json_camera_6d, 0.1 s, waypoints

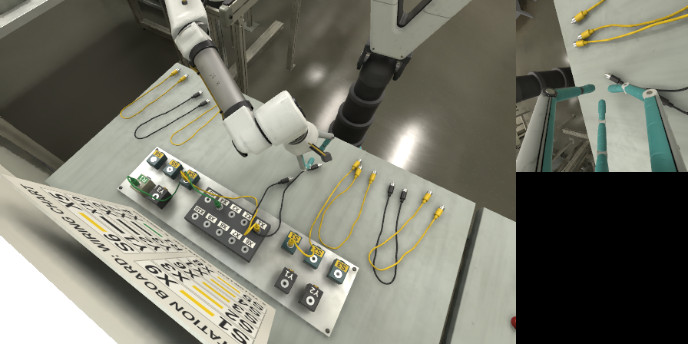R 160 -57 729, 39 15 91, -88 36 32, 28, tips 0 -22 200, 17 10 199, -17 10 199. Base. Camera 688, -2 -46 -89
{"arm": {"position": [0.160, -0.057, 0.729], "rotation": [0.276, 0.922, -0.271, -0.877, 0.357, 0.322], "gripper": 0.028, "thumb": [0.000, -0.022, 0.200], "index": [0.017, 0.010, 0.199], "middle": [-0.017, 0.010, 0.199]}, "base": [0.000, 0.000, 0.000]}

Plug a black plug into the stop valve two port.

{"arm": {"position": [0.157, -0.046, 0.722], "rotation": [0.501, 0.829, -0.248, -0.743, 0.559, 0.368], "gripper": 0.028, "thumb": [0.000, -0.022, 0.200], "index": [0.017, 0.010, 0.199], "middle": [-0.016, 0.010, 0.199]}, "base": [0.001, -0.001, 0.000]}
